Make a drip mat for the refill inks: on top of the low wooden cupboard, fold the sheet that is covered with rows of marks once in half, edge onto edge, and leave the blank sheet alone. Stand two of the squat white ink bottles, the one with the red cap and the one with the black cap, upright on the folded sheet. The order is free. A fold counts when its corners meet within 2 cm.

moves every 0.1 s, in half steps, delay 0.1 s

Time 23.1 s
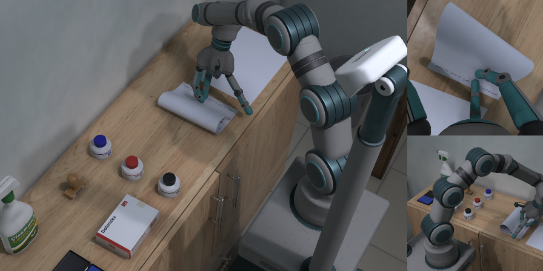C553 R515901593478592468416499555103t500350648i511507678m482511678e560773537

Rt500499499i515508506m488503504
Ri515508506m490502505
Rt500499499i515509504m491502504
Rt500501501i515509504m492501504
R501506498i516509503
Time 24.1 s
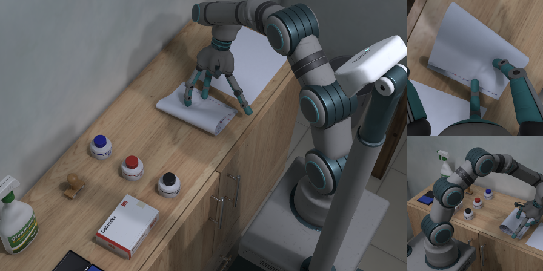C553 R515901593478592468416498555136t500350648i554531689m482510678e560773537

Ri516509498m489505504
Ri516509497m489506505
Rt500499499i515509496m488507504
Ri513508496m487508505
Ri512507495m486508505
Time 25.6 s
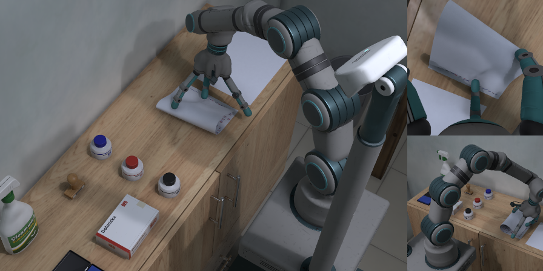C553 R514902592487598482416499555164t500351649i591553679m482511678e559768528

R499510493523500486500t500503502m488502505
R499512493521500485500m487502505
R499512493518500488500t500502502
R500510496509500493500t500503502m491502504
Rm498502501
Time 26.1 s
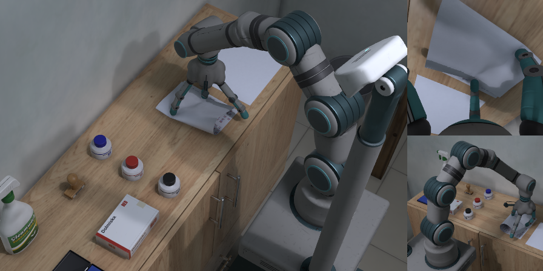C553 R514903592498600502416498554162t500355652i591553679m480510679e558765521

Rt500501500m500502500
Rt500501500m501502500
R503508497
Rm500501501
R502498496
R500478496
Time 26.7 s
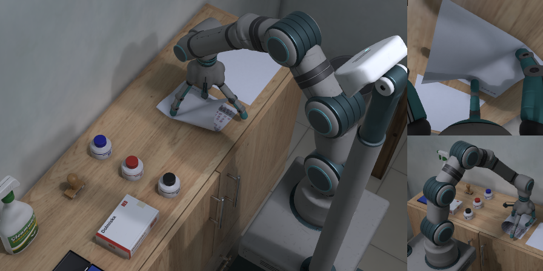C553 R514903592499600502416498554160t500358654i592553679m481510678e558765521

R491452490500504500500
R480428476500514500500
R469424461498524499500
R462440450498534499500
R463462443498544499500
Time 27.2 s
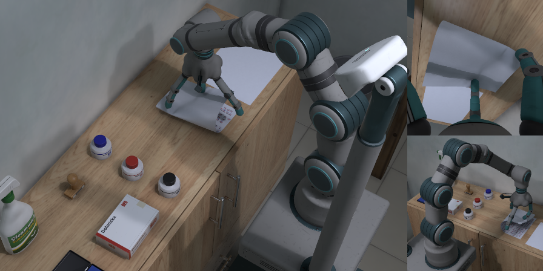C553 R509888585499600502424498565160t500358654i592553679m481511679e562759512

R466474447498550499500
R469482455497546501500
R476488464499536502500
R486492477499522502500
R493496491
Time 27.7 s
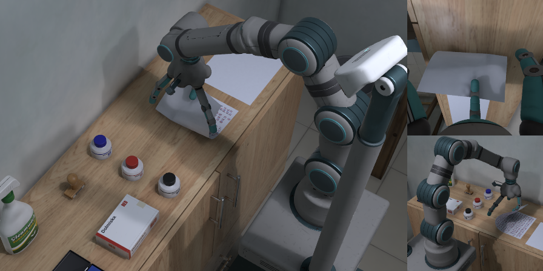C553 R500882573500600502455498589160t500358654i592553679m481511679e564757506

R499500497498502499500
R500500500
hold
hold
hold
R503502503t500526519i494496500m478513501
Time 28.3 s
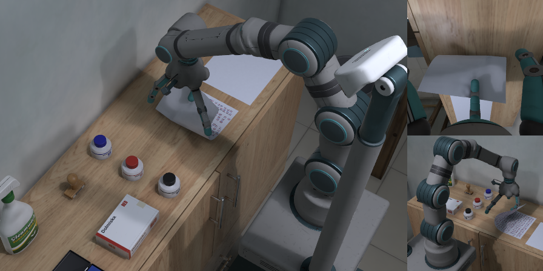C553 R500882572500600501457499590160t500358654i592553679m481511679e563757506

R504506506t500548525i489494500m466520500
R504508506
R504508506t500532508i491495499
R505506509t500519502i491495500
R505506509t500516501i490494500
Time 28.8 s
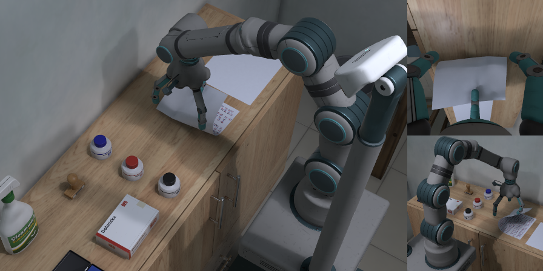C553 R501884573500600501457499590141t500409679i579545679m448530679e563757507

R505506509t500513500i490494500
R504508506t500511500i490494500
R504508506t500509500i490494500
R506508507t500509500i490494500
R505506509t500508500i490494500
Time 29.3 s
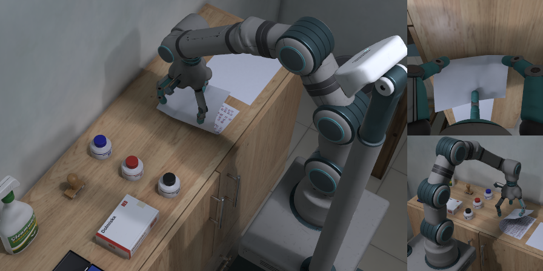C553 R502886576500600501457499590118t500429679i563537679m447530679e562758509

R506506507t500508500i491495500
R506506507t500504500i496498500
R506506507i497499500m504498500
Rt500507499i492495499m511494498
Rt500502500i499499500m499501500
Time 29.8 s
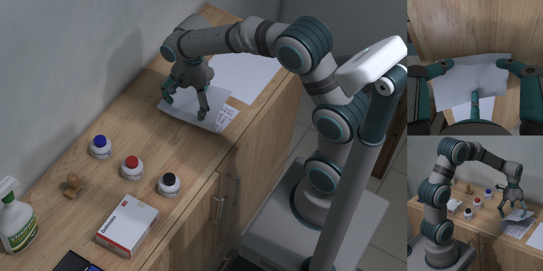C553 R504888577500600501457499590104t500437679i554532679m448530679e562759510

R500500500m496502500
hold
hold
Rt500499500
hold
hold
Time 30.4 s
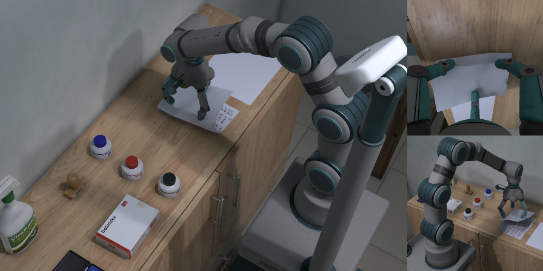C553 R504888577500600501457499590103t500439679i553530679m447530679e562759510

hold
R506514507
R512530514
R512540514
R507542509
R504540506
R499536502
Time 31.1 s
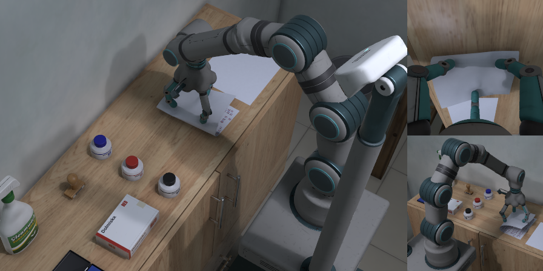C553 R506897580500600501457499590103t500438679i553530679m447530679e558762514

R498534499
R499530497
R501516498
R503508497
Rm500501500
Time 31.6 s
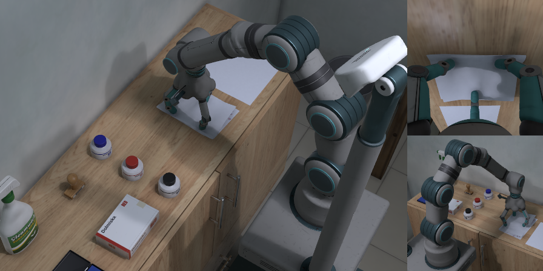C553 R505903580500600502457498590103t500438679i553530679m446530679e556764516

Ri501502500
hold
R503504499m500502501
R503488499
R503464499i500502501
R501434498i500501501
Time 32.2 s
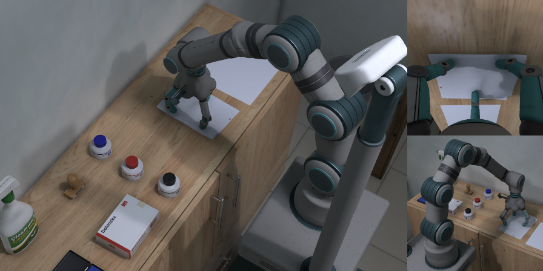C553 R506899580500600501457499590105t500439679i554532679m446532679e558763515

R500414489i500500501m500499500
R491422459i500499500
R481444427500498500500
R473472402
R472490391
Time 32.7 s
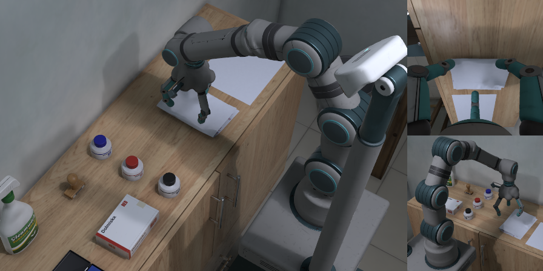C553 R502883566499600502457498590105t500438679i554531679m446531679e567755502

R473500389498498499500
R473504389
R473504393
R474502396497498501500
R475502399
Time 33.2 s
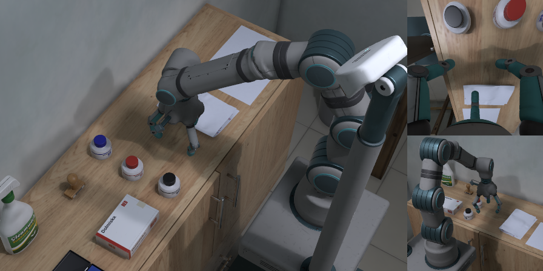C553 R495883536500600503455498589104t500438679i554531679m446531679e572753492

R477500399498498499500
R476498406
R477500415497498501500
R483502437
R492500458
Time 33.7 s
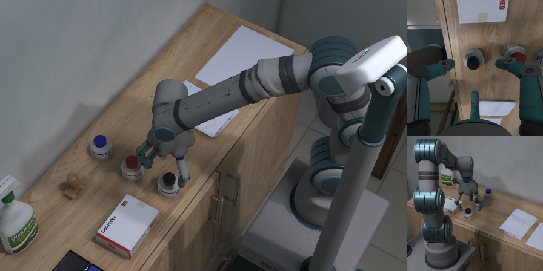C553 R489883512500600503454498589104t500438679i554531679m446531679e574752488

R496500479
hold
hold
hold
R502520505
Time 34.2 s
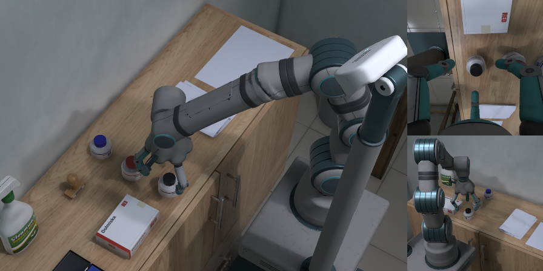C553 R489883509500600502454498589104t500438679i554531679m446531679e574752487

R503542508
R502558505
R497562501
R500554500
R503542499
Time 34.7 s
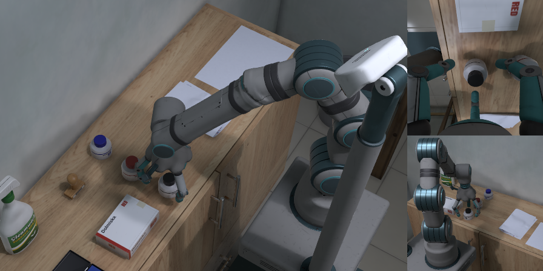C553 R489898510500600502454499589104t500438679i554531679m446531679e565756488

R500522500
R500506500
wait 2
Rt500505500i496497500m504497500
hold
R501500498t500505500i496497500m505497500
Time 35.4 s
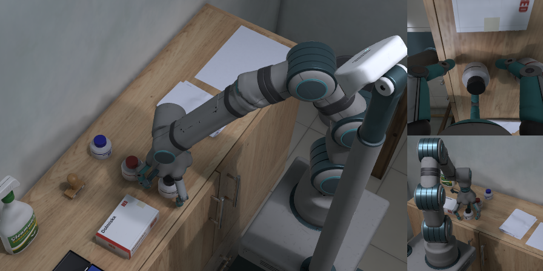C553 R489900510500600502454498589101t500441679i552530679m447530679e563756488

Rt500505500i495497500m505498500
Rt500505500i495498500m505498500
R500498500t500505500i495498500m505497500
Rt500506500i495497500m505497500
Rt500506500i495497500m505497500
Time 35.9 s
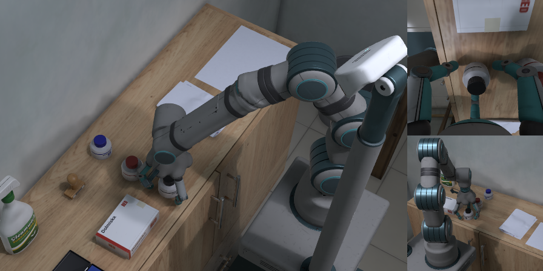C553 R489900510500600502454498589085t500448679i546527679m454526680e564756488

Rt500506500i495497500m506497500
Rt500506500i495497500m506497500
Rt500506500i495497500m506497500
Rt500506500i495497500m506497500
Rt500506500i495497500m506497500
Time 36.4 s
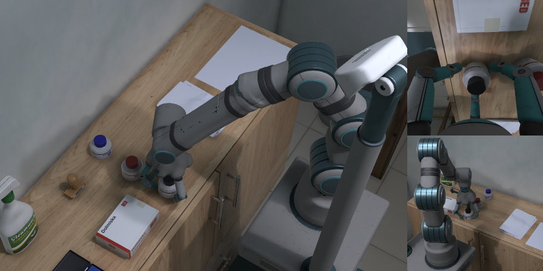C553 R489900510500600502454498589067t500458679i538522679m463522679e564756488

Rt500506500i495497500m506496500
Rt500506500i495497500m506496500
Rt500505500i499500499m501499499
Rt500505498i492496497m508495496
Rt500514494i481489491m520489490
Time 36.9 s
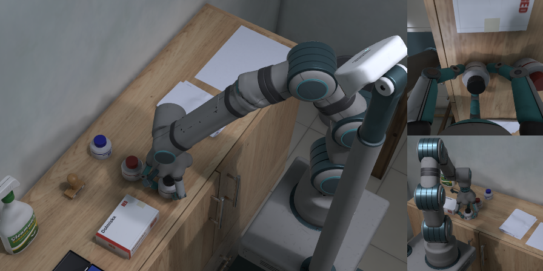C553 R489900510500600502454498589057t500464680i535520680m466520680e564756488

Rt500522489i470482484m531482483
Rt500524488i468482483m532482482
R500496500
R500482500t500523489m531482483
R503466503
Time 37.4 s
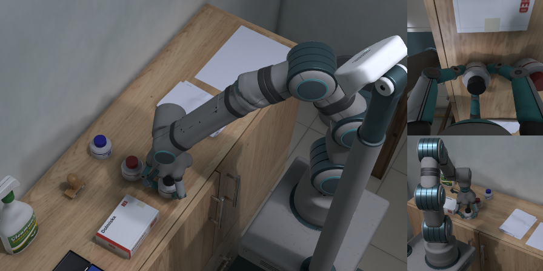C553 R489900510500600502454498589054t500466678i534520678m468519679e565756488

R514456528i469481483
R527458555
R538472576
R544490588
R545500595
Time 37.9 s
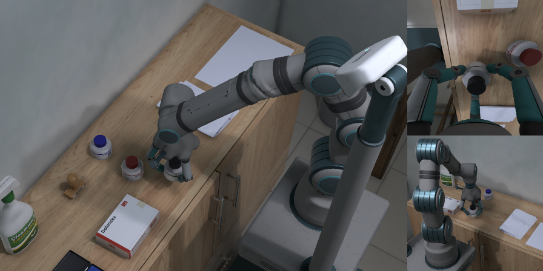C553 R496891523499600501454499589054t500466678i534520678m468519679e573753491

R544502598
R546498597
R549496596
R548494594
R546494593
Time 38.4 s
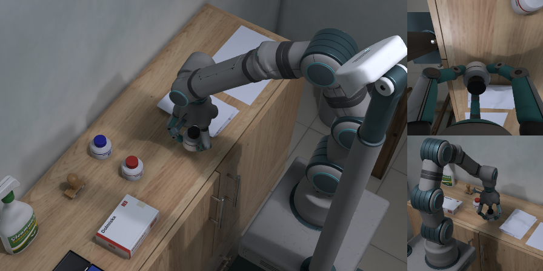C553 R508890550499600500454499589053t500466678i534520678m468519679e573754497

R546492593
R543492594
R541496589
R539502579
R527512555
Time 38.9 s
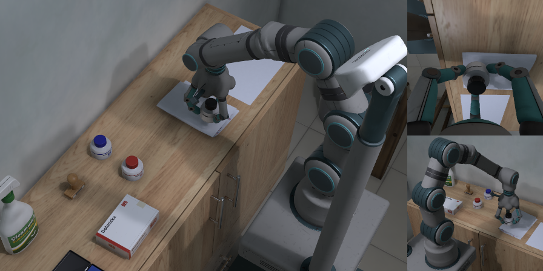C553 R520889574499600501454499589053t500466678i534520678m468519679e571755506

R513520527m531483483
R505516509
hold
hold
hold
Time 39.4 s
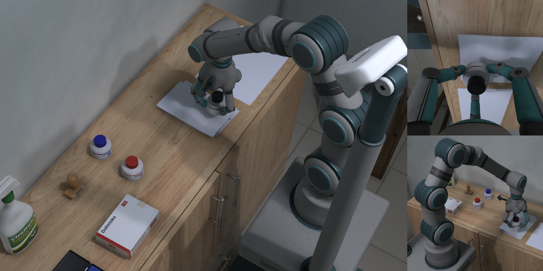C553 R523892580500600501454499589053t500466678i534520678m468519678e569757509

R499512502
R499524502
R500528500
R499522502
R504518500
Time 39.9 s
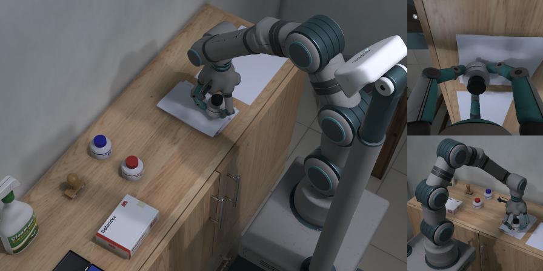C553 R523897580500600501454499589053t500466678i534520678m469519678e567758511

R510514498
R510510498
R507508499
hold
hold
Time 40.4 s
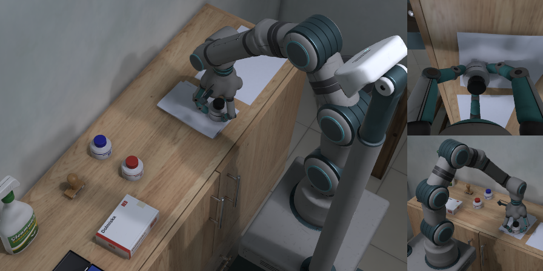C553 R525900580500600502454498589053t500466678i534520678m469519678e567759512

hold
R500500500t500512495i483490493m517491493
Rt500501500i499500500m501500500
Rt500498500i502501500m498501500
R498500499t500496500i503502500m497502500
Rt500488500i508505500m492505500
Rt500477500i517510500m483509500
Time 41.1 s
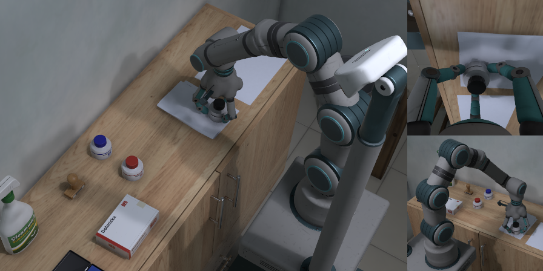C553 R525900580500600502454498589060t500463678i537521679m466520679e567759512

Rt500483500i512507500m486507500
Rt500491500i506503500m491504500
Rm498501500
hold
R502488501
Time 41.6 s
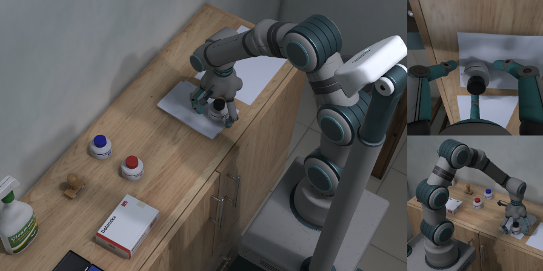C553 R525900580500600502454498589093t500444679i549528679m451528679e567759512

R502470501
R500444500
R499420497
R482418482
R455440457
